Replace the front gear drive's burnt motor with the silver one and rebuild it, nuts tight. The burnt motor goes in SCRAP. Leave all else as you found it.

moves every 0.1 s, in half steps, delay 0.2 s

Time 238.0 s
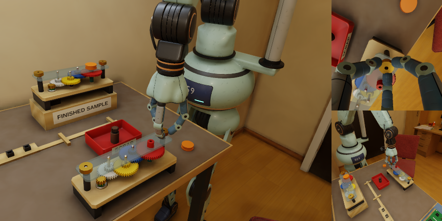C529 R505589384501600500557500418019t500482646i515509647m485510646e524460438

R499500502500616500500
R499500502502616501500t500510496i484494492m512489492
R499498502502618501500
R499500502500616500500
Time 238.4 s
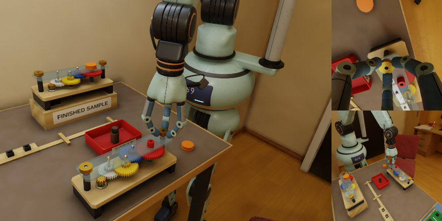C529 R505589384501600500475500403019t500482646i515509647m485510646e524460438

R499500502500616500500
R499500502500616500500
R500500503500616500500
R500500503500616500500
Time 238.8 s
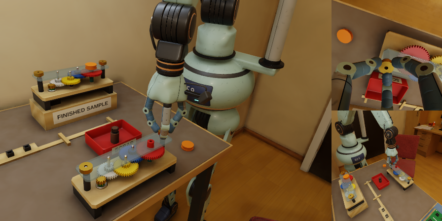C529 R505589383501600500410500457020t500482646i515509647m485510646e524460438

R500500503503614500500
R502500501503614500500
R502500501502618501500
R502500501502618501500
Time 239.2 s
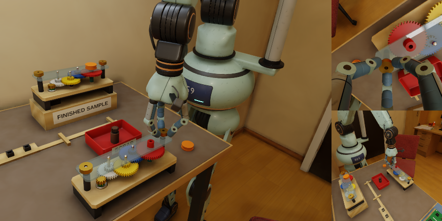C529 R505589383501600500409501541020t500482647i515509647m485509646e523460438

R502500501500616500500
R502500501500614500500
R502500501502606501500
R502500501502568501500
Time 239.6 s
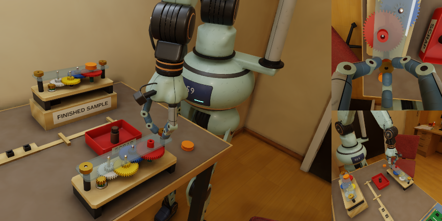C529 R505589384501600500473501596020t500482646i515509647m485510646e523460438

R503498500500524500500
hold
hold
Rt500505498i492497497m506495497
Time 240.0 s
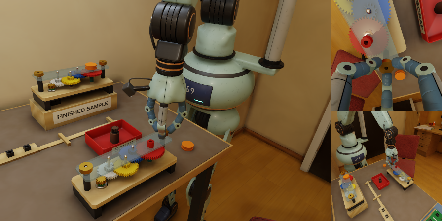C529 R505589384501600500514500599020t500482647i515509647m485509646e523460438

R501500498500494500500t500501500i500500501m501500500
R503500500500470500500t500498500i502501500m498501500
R503500500500444500500t500496500i503502500m496502500
R503500500500416500500t500496499i503502499
R500500500500394500500
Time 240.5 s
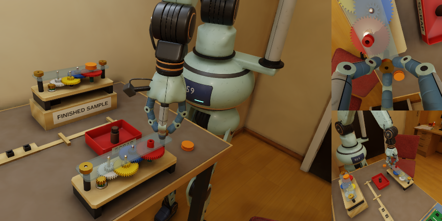C529 R505589384501600500505500600023t500481647i516510648m484510647e524460438

R498500499498386499500i502501500
R498500499498384499500m499500500
R500500500500386500500i501500500
R502500501500386500500
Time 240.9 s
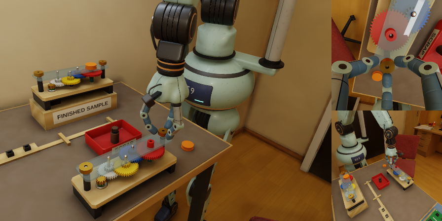C529 R505589384501600500437501578030t500477646i519512647m481512647e524460438

R500500500498384499500
R500500500498384499500
R500500500500386500500
R500500500500386500500
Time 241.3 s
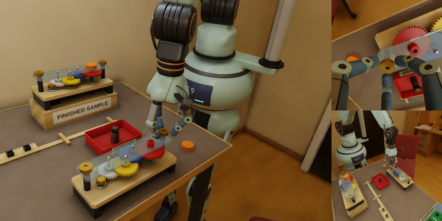C529 R505589384501600500400501502031t500477646i520512647m480512647e524460438

R500500500500384500500
R500500500500386500500
R500500500498384499500
R500502500498386499500
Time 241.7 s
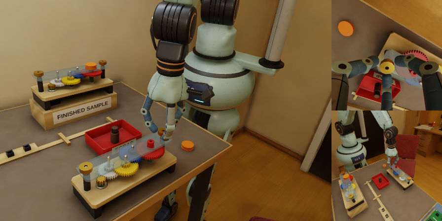C529 R505589384500600500433500426031t500477646i520512647m480512647e524460438

R498500499500386500500
R500500500500386500500
R500500500500384500500
R500500500500384500500
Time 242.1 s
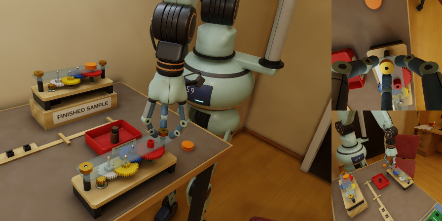C529 R505589384501600500513500401031t500477646i520512647m480512647e524460438

R500500500500386500500
R500502500498386499500
R500502500498386499500
R500500500500384500500
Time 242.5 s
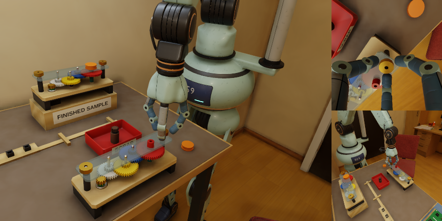C529 R505589384501600500585500447031t500477646i520512647m480512647e524460438

R500500500500384500500
R500500500500394500500
R500500500500434500500
R500500500500476500500
